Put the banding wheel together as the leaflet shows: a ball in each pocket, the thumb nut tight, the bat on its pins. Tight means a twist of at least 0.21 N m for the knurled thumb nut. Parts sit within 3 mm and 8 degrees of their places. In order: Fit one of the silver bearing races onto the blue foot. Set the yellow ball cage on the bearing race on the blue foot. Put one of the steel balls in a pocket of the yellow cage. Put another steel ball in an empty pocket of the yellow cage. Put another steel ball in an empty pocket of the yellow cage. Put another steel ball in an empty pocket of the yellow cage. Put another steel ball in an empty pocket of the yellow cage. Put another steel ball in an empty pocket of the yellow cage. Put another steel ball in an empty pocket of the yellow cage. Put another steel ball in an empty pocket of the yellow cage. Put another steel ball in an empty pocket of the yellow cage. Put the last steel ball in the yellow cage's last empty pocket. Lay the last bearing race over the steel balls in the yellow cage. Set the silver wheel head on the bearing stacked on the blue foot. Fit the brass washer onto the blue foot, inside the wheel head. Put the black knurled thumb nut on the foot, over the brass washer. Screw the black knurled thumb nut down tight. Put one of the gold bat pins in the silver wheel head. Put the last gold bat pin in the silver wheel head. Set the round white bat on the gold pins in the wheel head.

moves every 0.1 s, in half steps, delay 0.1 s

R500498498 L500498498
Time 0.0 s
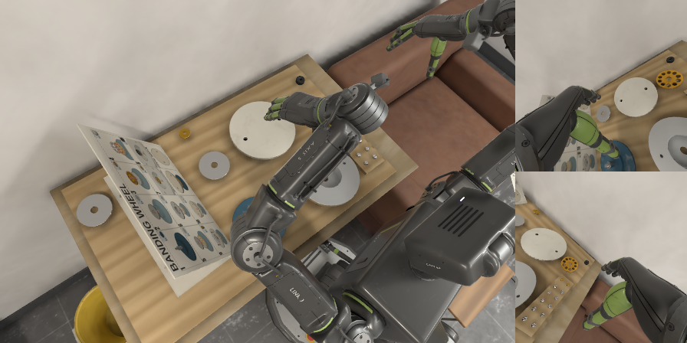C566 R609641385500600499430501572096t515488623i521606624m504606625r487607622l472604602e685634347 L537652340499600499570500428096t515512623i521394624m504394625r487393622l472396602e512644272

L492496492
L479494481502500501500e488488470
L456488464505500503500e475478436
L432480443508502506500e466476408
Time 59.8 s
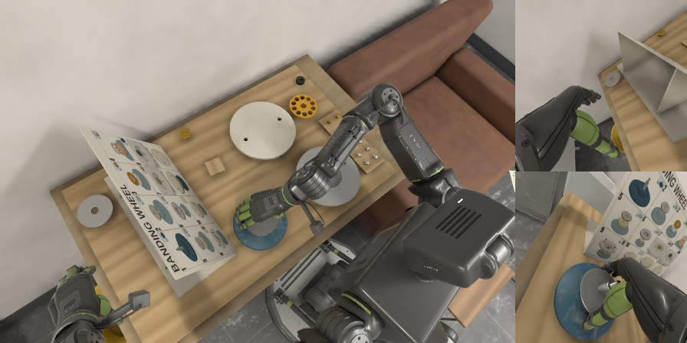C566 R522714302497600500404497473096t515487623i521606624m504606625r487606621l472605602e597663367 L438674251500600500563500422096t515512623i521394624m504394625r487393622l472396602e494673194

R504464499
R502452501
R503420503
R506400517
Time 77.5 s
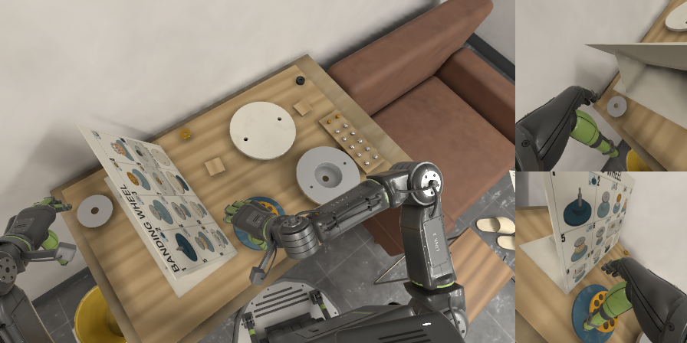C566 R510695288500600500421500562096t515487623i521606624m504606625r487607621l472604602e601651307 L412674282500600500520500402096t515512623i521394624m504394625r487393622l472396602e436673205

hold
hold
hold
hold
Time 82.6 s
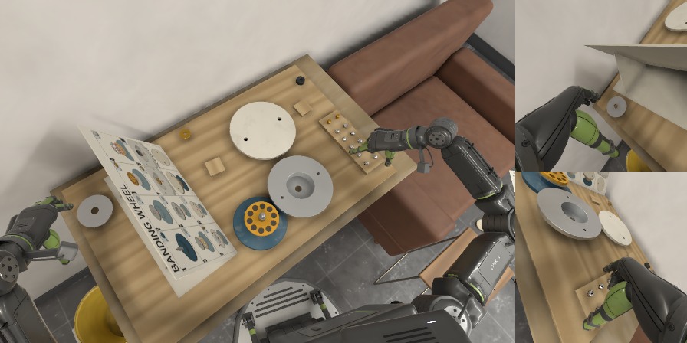C566 R608713352500600500405500533064t515494624i515602625m506544575r490540567l479539561e678684292 L412674282500600500521500402096t515512623i521394624m504394625r487393622l472396602e436673205

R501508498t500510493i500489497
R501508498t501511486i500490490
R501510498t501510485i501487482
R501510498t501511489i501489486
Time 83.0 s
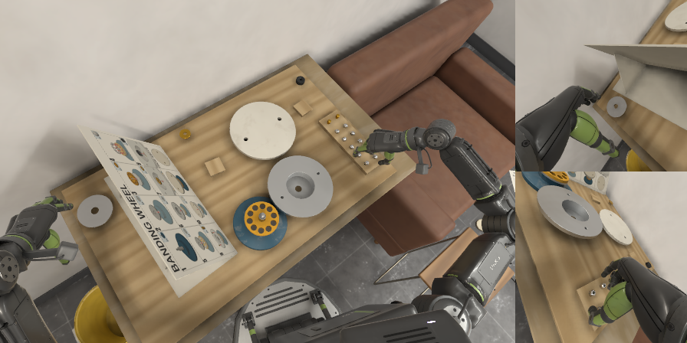C566 R608716352500600500405500533037t516512614i515584619m506544575r490540566l478539560e679684291 L412674282500600500521500402096t515512623i521394624m504394625r487393622l472396602e436673205

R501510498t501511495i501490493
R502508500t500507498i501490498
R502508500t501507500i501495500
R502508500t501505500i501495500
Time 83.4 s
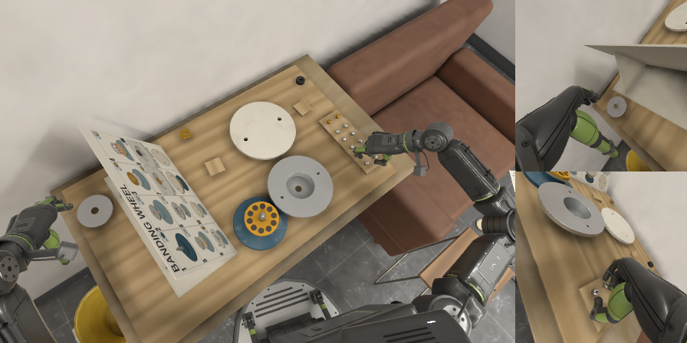C566 R608718352500600500405500533019t517523606i517570608m506544575r490540566l478539560e679685291 L412674282500600500521500402096t515512623i521394624m504394625r487393622l472396602e436673205

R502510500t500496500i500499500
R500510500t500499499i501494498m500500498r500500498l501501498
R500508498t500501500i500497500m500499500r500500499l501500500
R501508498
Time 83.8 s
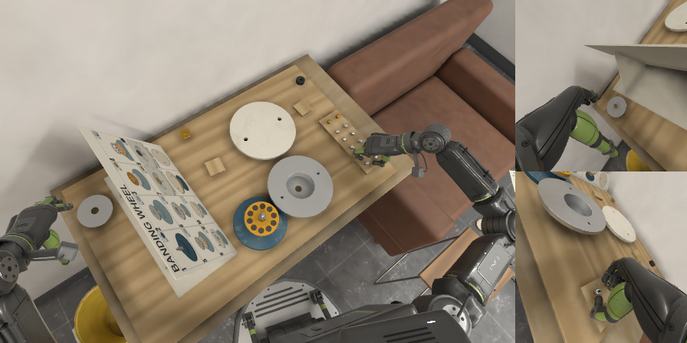C566 R608720352500600500405500533016t517524606i518566607m506544573r490540565l479539559e679686291 L412674282500600500521500402096t515512623i521394624m504394625r487393622l472396602e436673205

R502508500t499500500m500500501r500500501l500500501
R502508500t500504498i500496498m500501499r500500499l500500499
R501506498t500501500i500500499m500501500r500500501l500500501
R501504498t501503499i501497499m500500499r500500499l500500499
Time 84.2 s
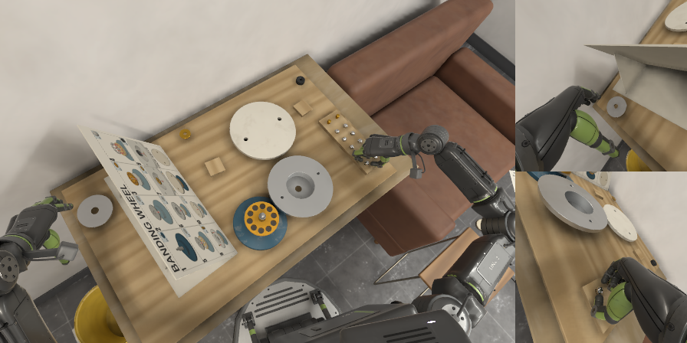C566 R608723352500600500405500533011t517528606i518564607m506544573r490540565l479539559e679686291 L412674282500600500521500402096t515512623i521394624m504394625r487393622l472396602e436673205

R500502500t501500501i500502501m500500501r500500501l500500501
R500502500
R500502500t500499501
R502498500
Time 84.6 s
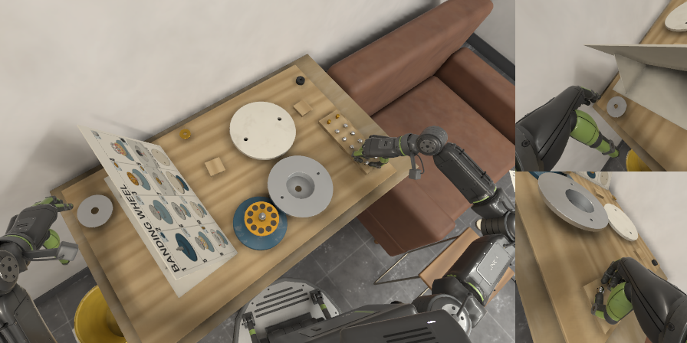C566 R608723352500600500405500533011t518529606i518565607m506544574r490540566l479539560e679686291 L412674282500600500521500402096t515512623i521394624m504394625r487393622l472396602e436673205

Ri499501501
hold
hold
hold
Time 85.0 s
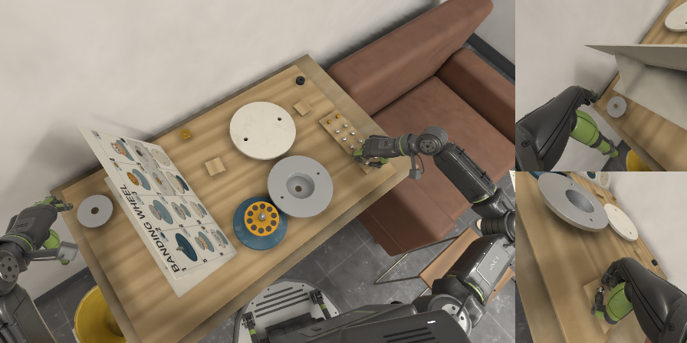C566 R608723352500600500405500533011t518528607i517565608m506544574r490540566l479539560e679686291 L412674282500600500521500402096t515512623i521394624m504394625r487393622l472396602e436673205

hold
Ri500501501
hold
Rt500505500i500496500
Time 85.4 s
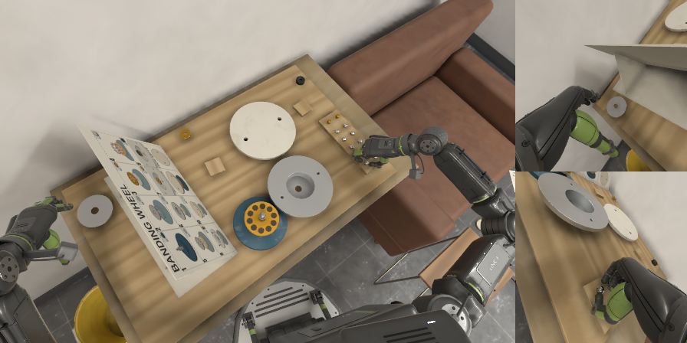C566 R608723352500600500405500533011t518528607i518565608m506544574r490540566l479539560e679686291 L412674282500600500521500402096t515512623i521394624m504394625r487393622l472396602e436673205

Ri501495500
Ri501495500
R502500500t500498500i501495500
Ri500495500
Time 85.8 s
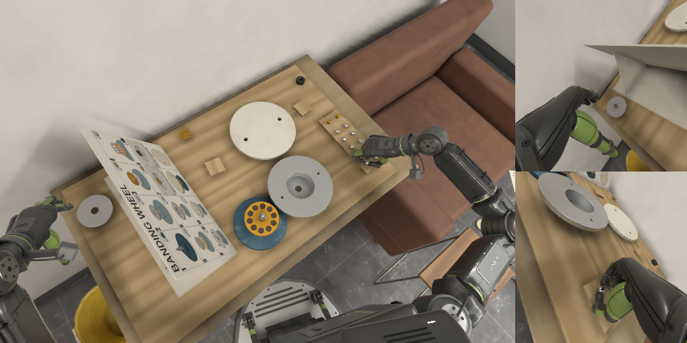C566 R608723352500600500405500533006t518531607i519561608m506544574r490540566l479539560e679686291 L412674282500600500521500402096t515512623i521394624m504394625r487393622l472396602e436673205

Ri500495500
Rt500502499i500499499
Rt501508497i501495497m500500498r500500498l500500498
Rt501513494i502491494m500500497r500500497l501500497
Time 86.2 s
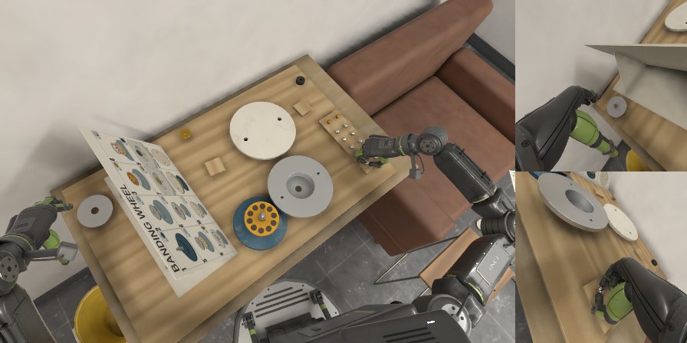C566 R608723352500600500405500533006t518530607i519557608m506544574r490540566l479539560e679686291 L412674282500600500521500402096t515512623i521394624m504394625r487393622l472396602e436673205

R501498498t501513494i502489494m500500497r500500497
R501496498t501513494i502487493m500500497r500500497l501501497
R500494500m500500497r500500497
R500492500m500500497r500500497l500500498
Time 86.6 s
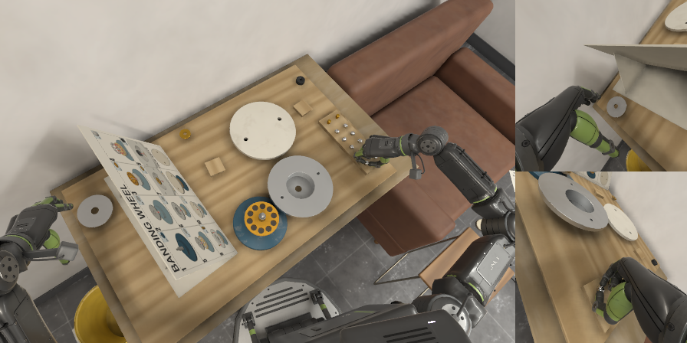C566 R608723352500600500405500533003t517533606i522557608m506544570r490540562l479540556e679686291 L412674282500600500521500402096t515512623i521394624m504394625r487393622l472396602e436673205

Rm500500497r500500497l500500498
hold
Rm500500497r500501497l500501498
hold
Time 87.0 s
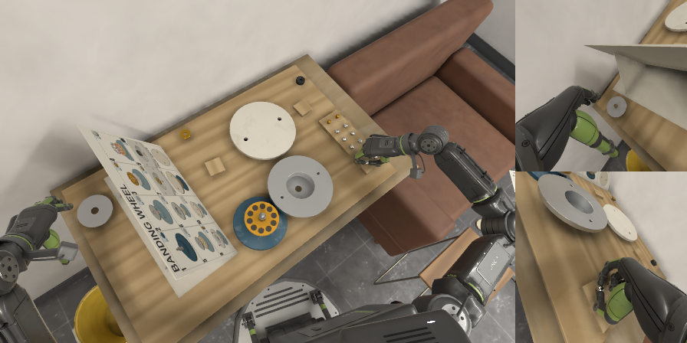C566 R608722352500600500405500533002t517534606i523557608m506544566r490540559l479540553e679686291 L412674282500600500521500402096t515512623i521394624m504394625r487393622l472396602e436673205

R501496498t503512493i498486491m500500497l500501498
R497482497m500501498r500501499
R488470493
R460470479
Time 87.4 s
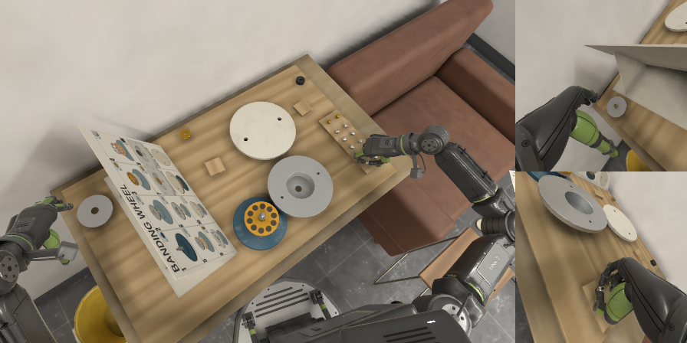C566 R607719352500600500405500533003t518533607i519558609m506545563r490541557l478541551e679685291 L412674282500600500521500402096t515512623i521394624m504394625r487393622l472396602e436673205

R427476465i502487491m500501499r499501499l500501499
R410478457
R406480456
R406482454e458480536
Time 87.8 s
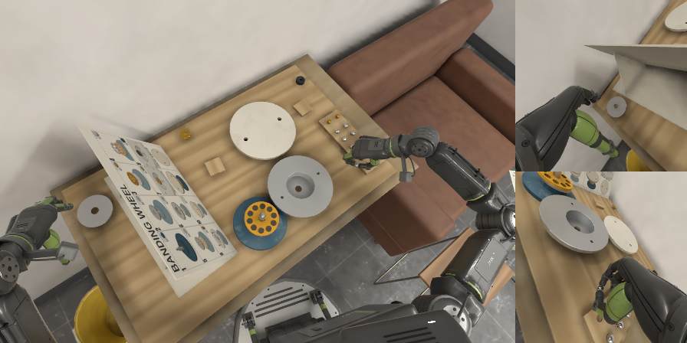C566 R588714343500600500405500533003t519533606i519558609m506546562r490542556l478542551e673684298 L412674282500600500521500402096t515512623i521394624m504394625r487393622l472396602e436673205

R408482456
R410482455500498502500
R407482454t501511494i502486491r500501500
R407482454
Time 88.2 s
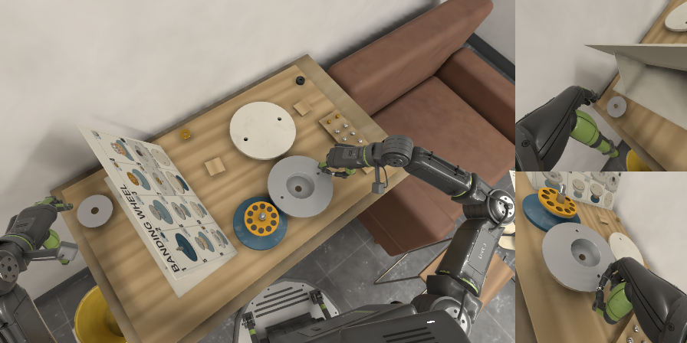C566 R568711334500600500405500532003t519534606i519558609m506546562r490542556l478542551e661680306 L412674282500600500521500402096t515512623i521394624m504394625r487393622l472396602e436673205

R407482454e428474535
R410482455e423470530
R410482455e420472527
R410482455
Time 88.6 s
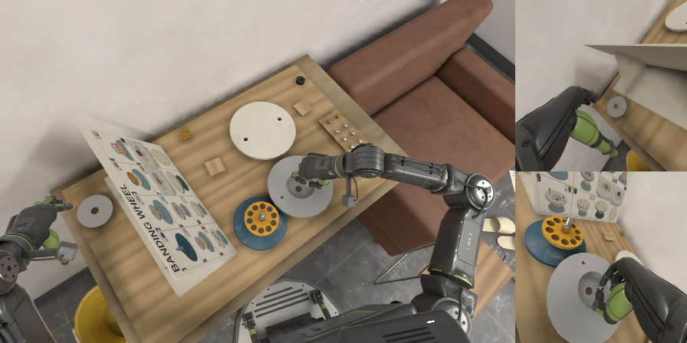C566 R547708324501600500405501532003t519533606i519558609m506546562r490543556l478542550e644674313 L412674282500600500521500402096t515512623i521394624m504394625r487393622l472396602e436673205

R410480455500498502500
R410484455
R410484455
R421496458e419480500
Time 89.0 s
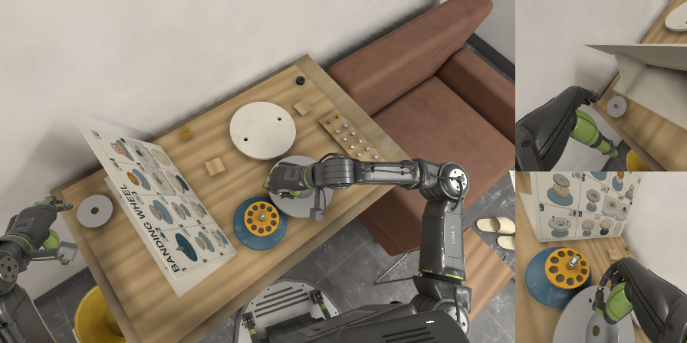C566 R528704316500600500405500531003t519534606i519558609m506546562r490543556l478542550e624669316 L412674282500600500521500402096t515512623i521394624m504394625r487393622l472396602e436673205

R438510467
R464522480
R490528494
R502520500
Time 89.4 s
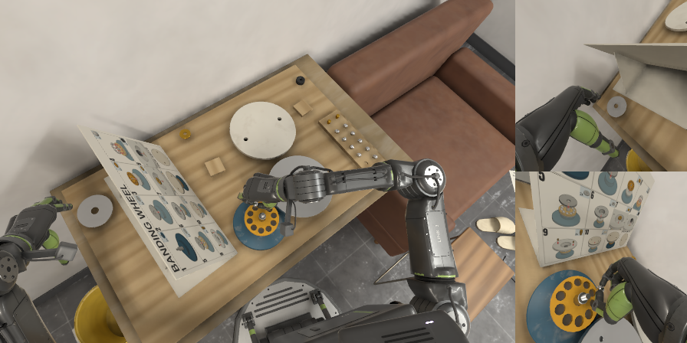C566 R516708310501600500405500531003t519533606i519558609m506546562r490543556l478542550e615669316 L412674282500600500521500402096t515512623i521394624m504394625r487393622l472396602e436673205

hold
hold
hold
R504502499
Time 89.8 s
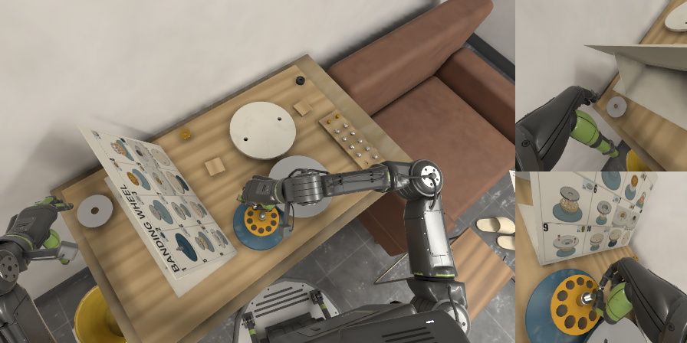C566 R516710310500600500405500531003t519533606i519558609m506546562r490543556l478542550e615670316 L412674282500600500521500402096t515512623i521394624m504394625r487393622l472396602e436673205

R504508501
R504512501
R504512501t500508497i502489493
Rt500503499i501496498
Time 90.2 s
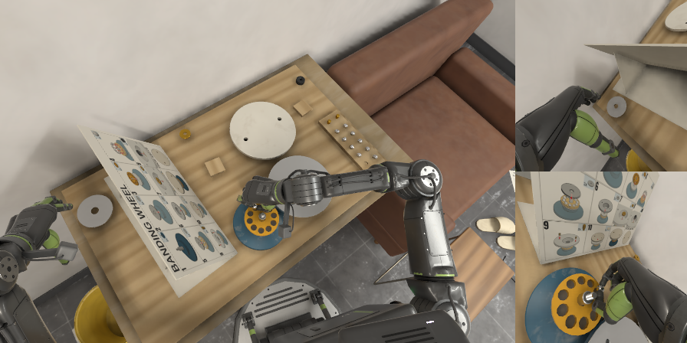C566 R517712310500600500405500531003t519533606i519558609m506546562r490543556l478542550e615672317 L412674282500600500521500402096t515512623i521394624m504394625r487393622l472396602e436673205

R504500499t500499500i500501500
Rt500497500i500503500
Rt500495500i499505500
Rt499493501i499507499m500499505r500498503l501498504
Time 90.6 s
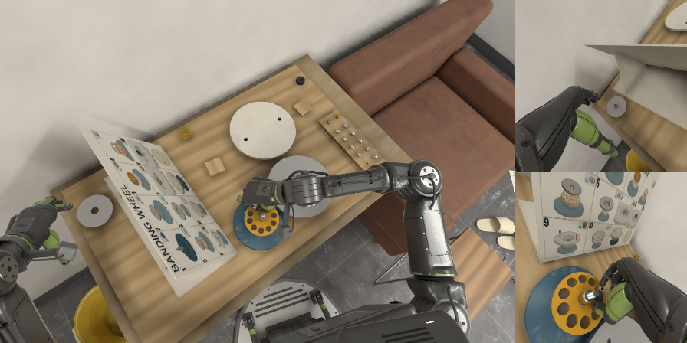C566 R517713310500600500405500531007t519531607i518560609m506546562r490543556l478542550e616672317 L412674282500600500521500402096t515512623i521394624m504394625r487393622l472396602e436673205

Rt499498500i499505499m500499506r500498506l501498505
Rt499501499m500500506r500499504l500499503
R504496499m500500506r500500502l500499505
R507486502i500499500m500499505r500500502
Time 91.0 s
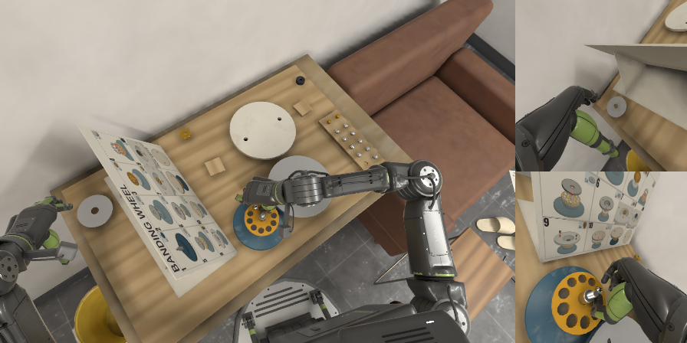C566 R517713310500600500405500531012t518528607i517566608m506545569r490541561l478540555e616672317 L412674282500600500521500402096t515512623i521394624m504394625r487393622l472396602e436673205

R517474508i500499500m500499504l501499504
R550480526i500499500r500500502
R584492546i500501500r500500502e582510499
R604500560i500501500m500500501r500500502e599514493
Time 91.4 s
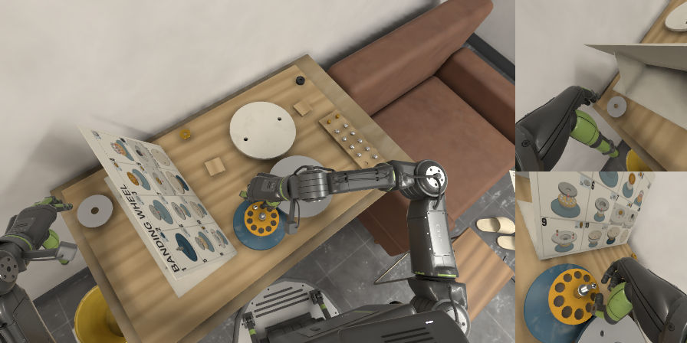C566 R524709315500600501405500531011t518529606i517565608m506543574r490541563l479539559e626672316 L412674282500600500521500402096t515512623i521394624m504394625r487393622l472396602e436673205

R614500566e602520486
R616500567r500499501e596520479
R612498564i500499500r500499501
R614498566500502498500
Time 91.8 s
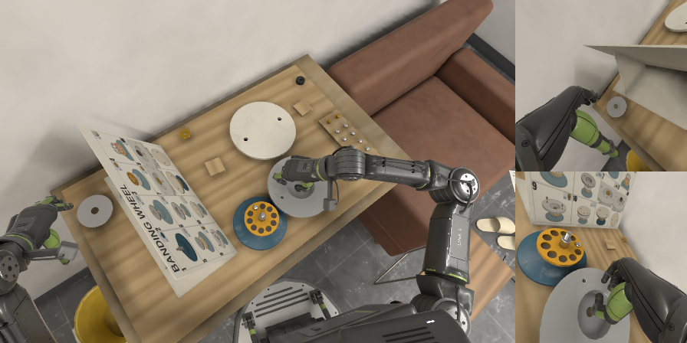C566 R549709329500600500405499531011t518529606i517566608m506543574r490541565l479539560e649676312 L412674283500600500521500402096t515512623i521394624m504394625r487393622l472396602e436673205

R616500567
R615500568
R614500566e556510467
R614500566e548506469
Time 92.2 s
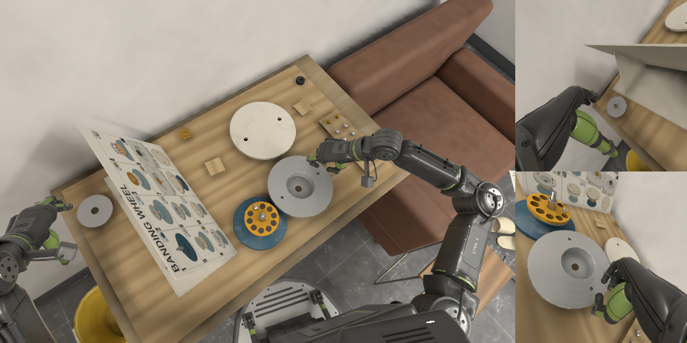C566 R574710344500600500405500532011t518529606i517566608m506543574r490540566l479539560e664681304 L412674282500600500521500402096t515512623i521394624m504394625r487393622l472396602e436673205

R614500566e540508471
R614500564
R609502563500502498500
R588512552
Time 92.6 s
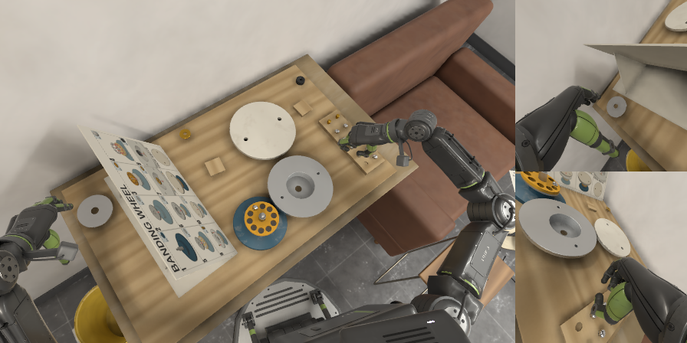C566 R602710360500600500405500532011t518529606i517566608m506543574r490540566l479539560e670682299 L412674282500600500521500402096t515512623i521394624m504394625r487393622l472396602e436673205

R565526535
R536534518
R512532505
R502518500
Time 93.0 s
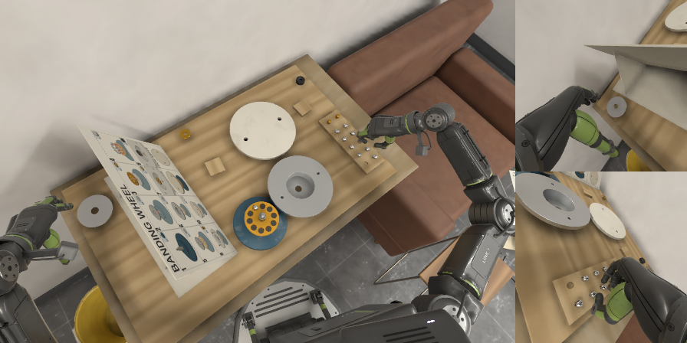C566 R611716365500600499405500533011t518529606i517566608m506543574r490540566l479539560e672685298 L412674283500600500521500402096t515512623i521394624m504394625r487393622l472396602e436673205

R500504498
hold
hold
hold
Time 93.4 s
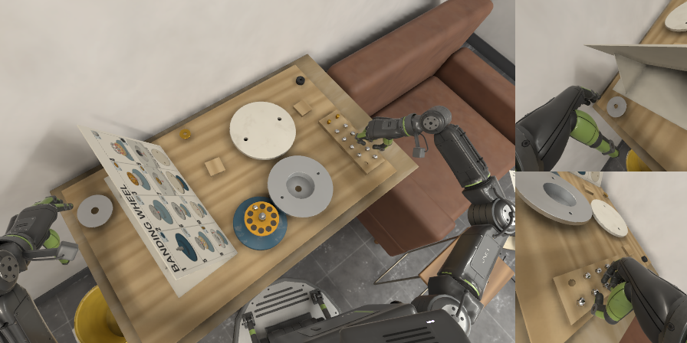C566 R610718365500600500405500533011t518529606i517566608m506543574r490540566l479539560e672686298 L412674283500600500521500402096t515512623i521394624m504394625r487393622l472396602e436673205

R503512497
R506524499
R506524499
R504518499
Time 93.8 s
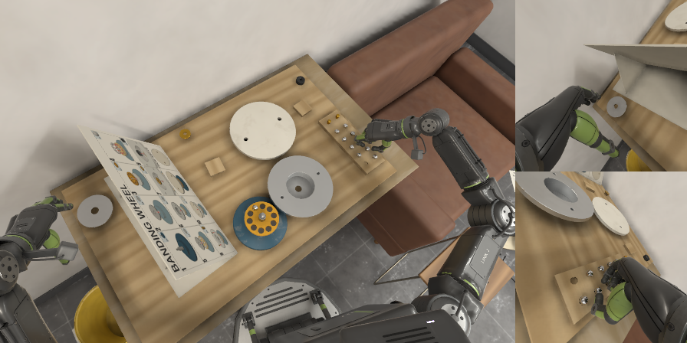C566 R611722365500600500405501533011t518529606i517566608m506543574r490540566l479539560e672687298 L412674283500600500521500402096t515512623i521394624m504394625r487393622l472396602e436673205

hold
R501500498
R501500498t500505500i501495500
hold
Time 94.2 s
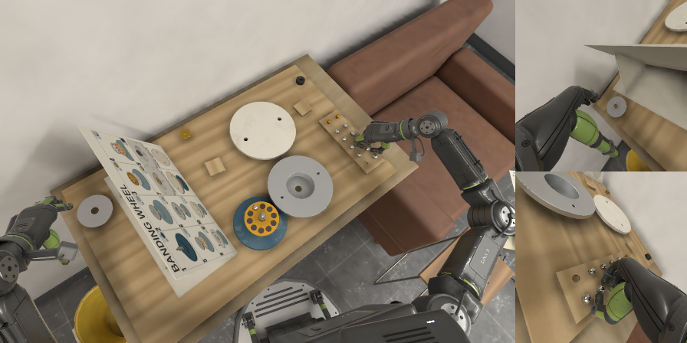C566 R611723365500600500406500533009t518530606i518564608m506543574r490540566l479539560e673688297 L412674282500600500521500402096t515512623i521394624m504394625r487393622l472396602e436673205

Ri501495500
Rt500498500i500495500
Rt500497500i500495500
Rt500501499i500498499
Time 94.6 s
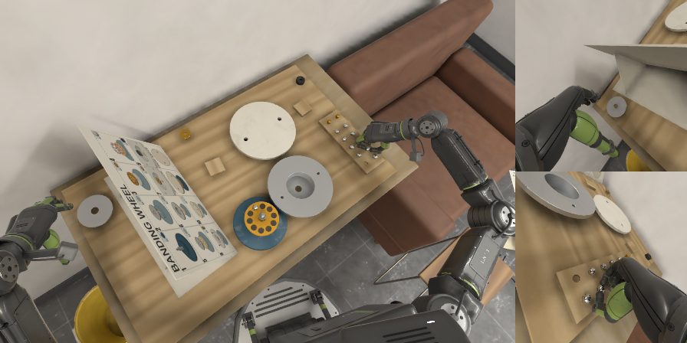C566 R611723365500600500405500533006t518530606i518559608m506543574r490540566l479539560e673688297 L412674282500600500521500402096t515512623i521394624m504394625r487393622l472396602e436673205

Rt501507497i501495496m500500497r500500498l500501498
Rt501512495i502491494r500500497l500500497
Rt501511495i502490494m500500497r500500497l501500497
Rt501512495i502488494m500500497r500500497l501500497
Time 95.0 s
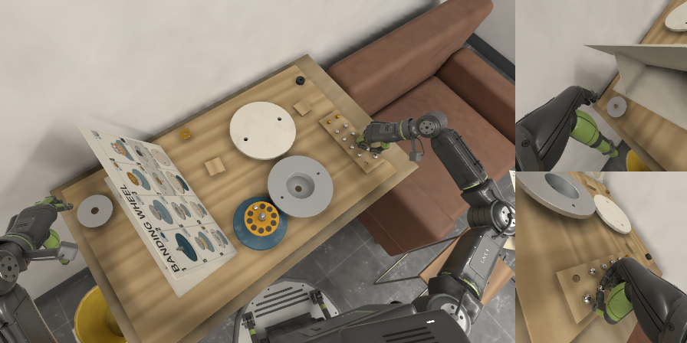C566 R611723365500600500406500533003t518533606i518559607m506544571r490540563l479539557e673688297 L412674283500600500521500402096t515512623i521394624m504394625r487393622l472396602e436673205

Rt501512494m500500497r500500497
R501496498i503487493m500500497r500500497l500500498
Rm500500497r500501497l500500498
R502494500e502492500
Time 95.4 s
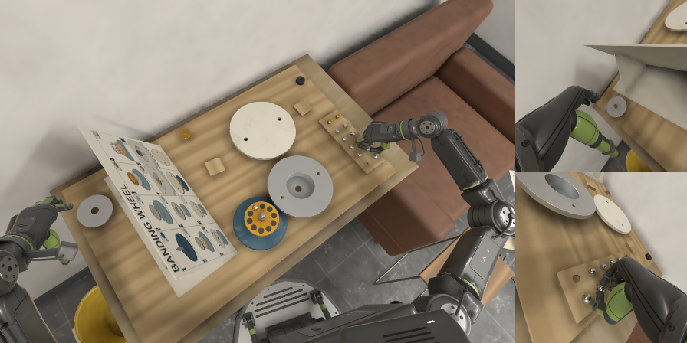C566 R611723365500600500405501533003t518533606i518558608m506544567r490540559l479539554e673688297 L412674283500600500521500402096t515512623i521394624m504394625r487393622l472396602e436673205

R502492500m500500497r500501498l500501498
hold
Rm500501497r500501498
hold
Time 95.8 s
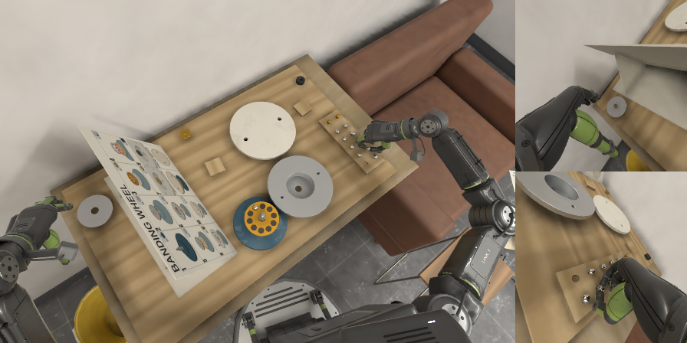C566 R611722365500600500406501533003t518533606i518558608m506544564r490542557l479540552e673686297 L412674283500600500521500402096t515512623i521394624m504394625r487393622l472396602e436673205

Rl500501499
R500494498r499501499
R497482497
R489470490
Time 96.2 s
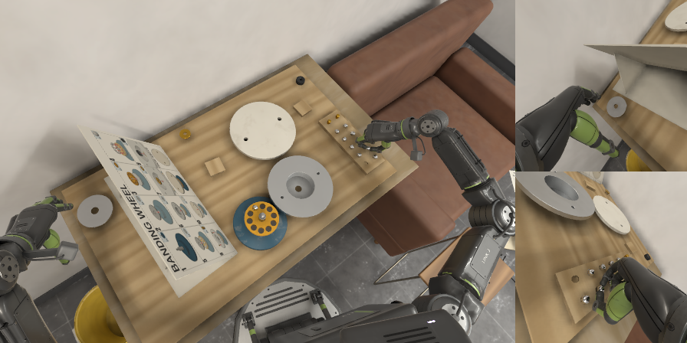C566 R611721365500600500405500533003t518533606i518558608m506545563r490542556l478541551e673686298 L412674283500600500521500402096t515512623i521394624m504394625r487393622l472396602e436673205

R460468473500508502500
R433470457500516502500
R418474447500520500500
R413478444500520500500e488480509
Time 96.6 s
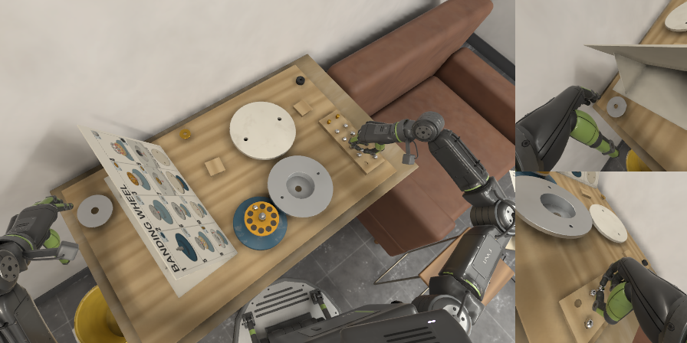C566 R598715357500600500409500542003t518533606i518558608m506545563r490542556l478541551e672684298 L412674282500600500521500402096t515512623i521394624m504394625r487393622l472396602e436673205

R414478446500520500500
R413478444500522502500
R413478444500522502500
R413478444499520502500
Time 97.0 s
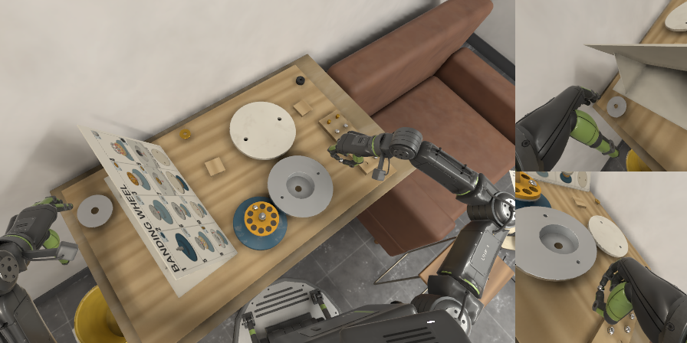C566 R576710343500600500418500557003t518533606i518558608m506545563r490542556l478541551e666679302 L412674282500600500521500402096t515512623i521394624m504394625r487393622l472396602e436673205

R414478446499520502500
R414478446500520500500e434466533
R415478443500520500500e425456530
R415478443500520502500
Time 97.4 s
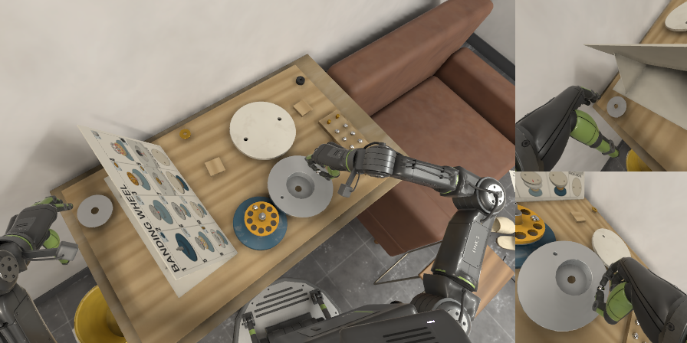C566 R559706333500600500426500568003t518533606i518558608m506545563r490542556l478541551e652672310 L412674283500600500521500402096t515512623i521394624m504394625r487393622l472396602e436673205

R415478443499520502500
R416478445498522500500
R414478446500522500500
R413478444500520500500
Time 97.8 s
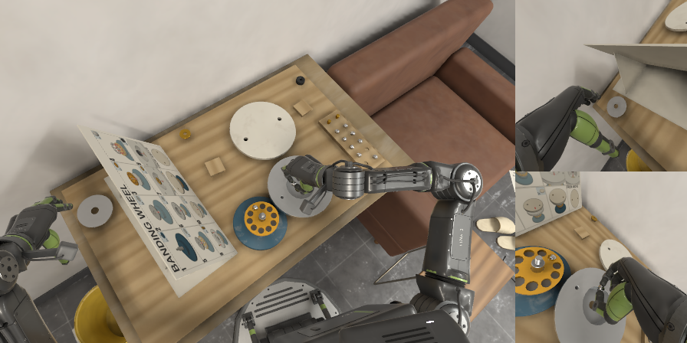C566 R539702321500600500438501579003t518533606i518558608m506545563r490542556l478541551e630664314 L412674283500600500521500402096t515512623i521394624m504394625r487393622l472396602e436673205

R415478443500520502500e390458491
R417480443500520502500e390458481
R420488446500518502500
R430500454500516502500
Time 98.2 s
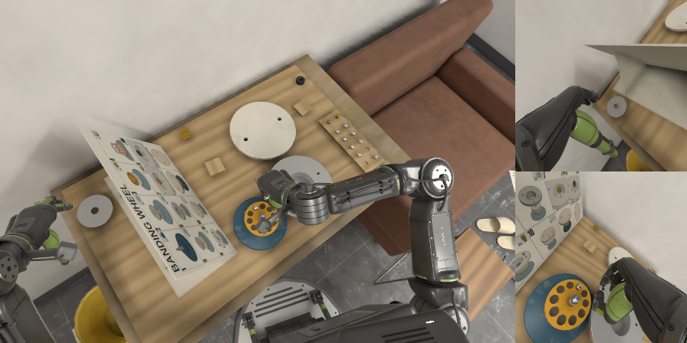C566 R518698308500600500452500588003t518533606i518558608m506545563r490542556l478541551e606656311 L412674282500600500521500402096t515512623i521394624m504394625r487393622l472396602e436673205

R460526473
R487548489500502500500
R501552498
R504538499
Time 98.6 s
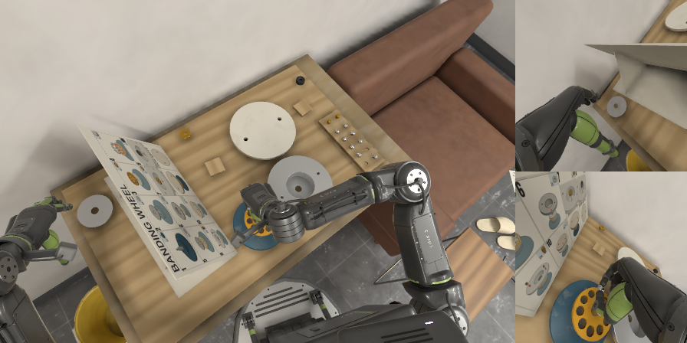C566 R514707306500600500454500589003t518533606i518558608m506545563r490542556l478541551e598659310 L412674283500600500521500402096t515512623i521394624m504394625r487393622l472396602e436673205

R502520500
hold
hold
hold
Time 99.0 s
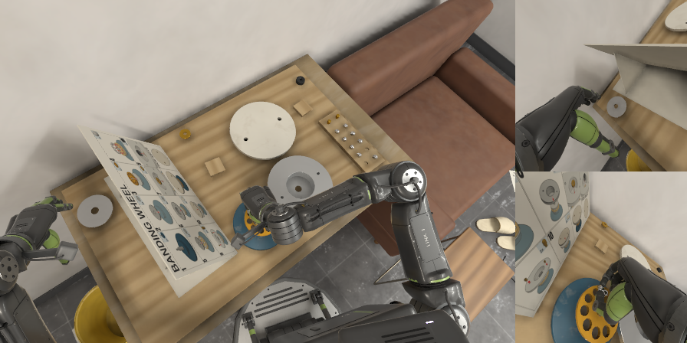C566 R514710306500600500454500589003t518533606i518558608m506545563r490542556l478541551e598661311 L412674282500600500521500402096t515512623i521394624m504394625r487393622l472396602e436673205

R504498499
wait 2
R502504500
R504510499
R503512497e498498499
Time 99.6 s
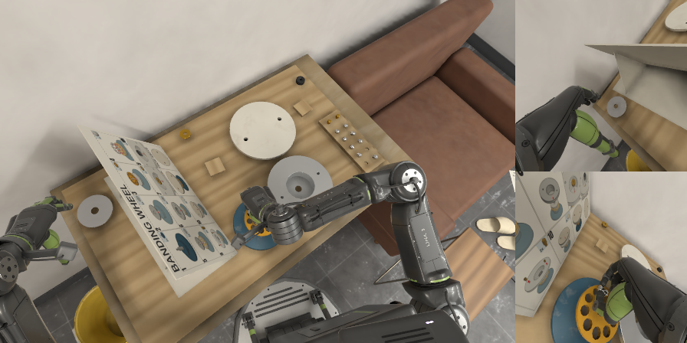C566 R514711306500600500454500589003t518533606i518558608m506545563r490542556l478541551e598662311 L412674282500600500521500402096t515512623i521394624m504394625r487393622l472396602e436673205

R504510499t500509495i502490494
R501504498t500503498i501496498
Rt500499500i500501500
Rt500496500i499503500
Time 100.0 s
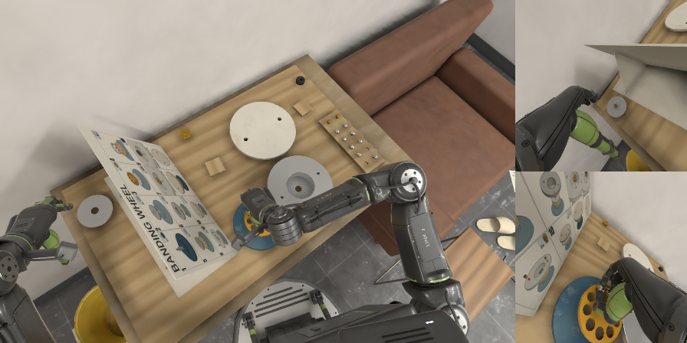C566 R514713306500600500454500589004t518533606i518559608m506545563r490542556l478541551e598661311 L412674282500600500521500402096t515512623i521394624m504394625r487393622l472396602e436673205

R504498499t500494501i499505500
hold
Rt500499500i500503500m500499505r500498504l500499504
Rm500500506r500499504l500499503
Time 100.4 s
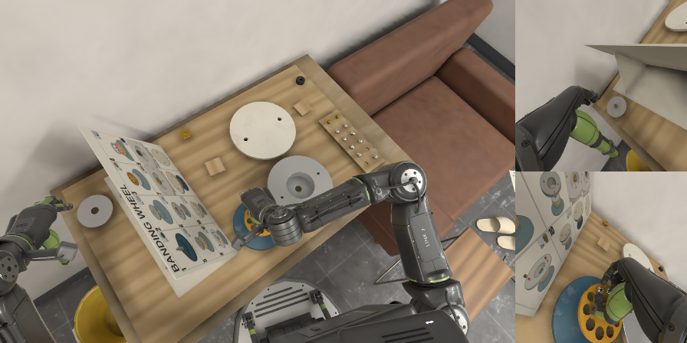C566 R514713306500600500454500589012t518528607i518564608m506544564r489542557l478541552e598661311 L412674282500600500521500402096t515512623i521394624m504394625r487393622l472396602e436673205

R502496500m500500506r500500505l500499506
R502482500m500500506r500499505l501499504
R504462499m500499505r501499505l501499504
R507432502r501499503
